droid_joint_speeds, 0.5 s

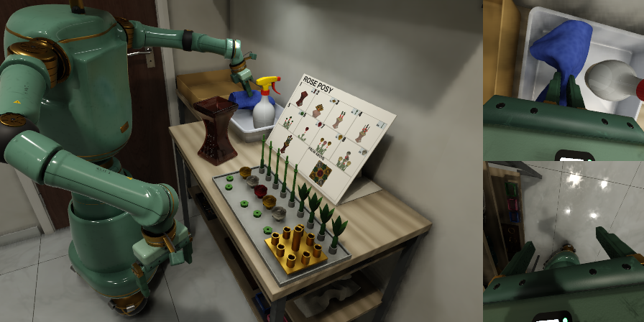R joints 79 66 -93 69 -112 78 -164, 486 -531 794, 1 0 -100, -57 -82 0, 110. L joints 80 51 -74 96 90 -104 108, 583 334 925, 33 20 -92, 53 -85 1, 12. Torso joints 293. Base. Camera 705 -964 1393, -10 84 -53, 99 12 1

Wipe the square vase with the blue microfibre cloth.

[0.10, 0.04, -0.01, 0.36, -0.16, 0.13, 0.29, 0.00, 0.13, 0.00, -0.07, 0.34, 0.22, -0.29, 0.44, 0.94, 0.000, 0.000, 0.000, 0.000]
